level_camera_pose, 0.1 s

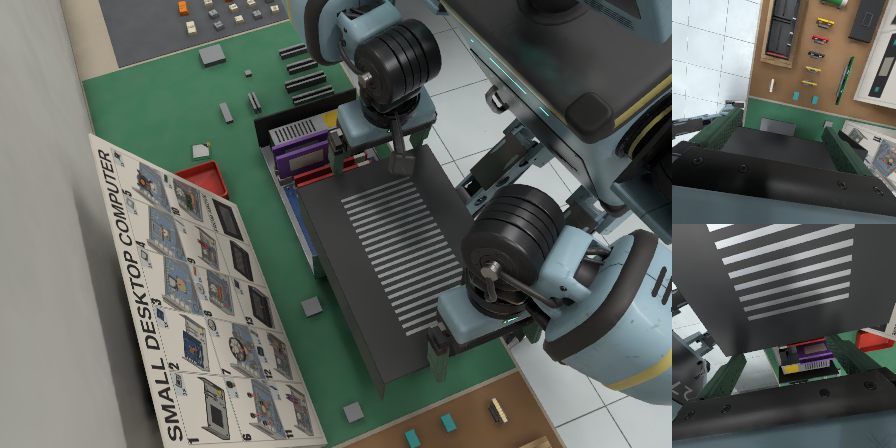R 42 649 501, -6 98 17, -93 1 -37, 110. L 156 649 218, 6 99 -15, -93 0 -37, 110. Base. Camera 1641, -2 86 51, 100 2 0
R511662375494598517407501463110 L539662305506599485407500463110 B500500500

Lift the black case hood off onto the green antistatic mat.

R517664361495599513407500463110 L544663294505599487407500463110
